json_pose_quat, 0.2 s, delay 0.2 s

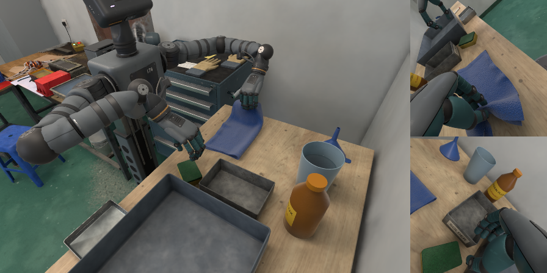R 396 -124 153, 0 0 -100, 97 26 0, 40, tips 15 19 124, 21 74 125, 4 74 125, -13 75 121, -28 77 109. L 397 264 89, 0 0 -100, 2 100 0, 4, tips 16 -35 126, 22 -54 127, 3 -54 125, -13 -47 121, -28 -49 109. Camera 741 -482 628, -46 60 -65, 82 57 -6
{"right": {"position": [0.396, -0.124, 0.153], "rotation": [0.001, -0.610, -0.792, 0.001], "gripper": 0.040, "thumb": [0.015, 0.019, 0.124], "index": [0.021, 0.074, 0.125], "middle": [0.004, 0.074, 0.125], "ring": [-0.013, 0.075, 0.121], "little": [-0.028, 0.077, 0.109]}, "left": {"position": [0.397, 0.264, 0.089], "rotation": [0.001, -0.011, -1.000, 0.000], "gripper": 0.004, "thumb": [0.016, -0.035, 0.126], "index": [0.022, -0.054, 0.127], "middle": [0.003, -0.054, 0.125], "ring": [-0.013, -0.047, 0.121], "little": [-0.028, -0.049, 0.109]}}

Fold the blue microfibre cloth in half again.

{"right": {"position": [0.396, -0.125, 0.153], "gripper": 0.041}, "left": {"position": [0.398, 0.184, 0.104], "gripper": 0.000, "thumb": [0.017, -0.057, 0.118], "index": [0.020, -0.040, 0.121], "middle": [0.004, -0.048, 0.123], "little": [-0.028, -0.050, 0.109]}}
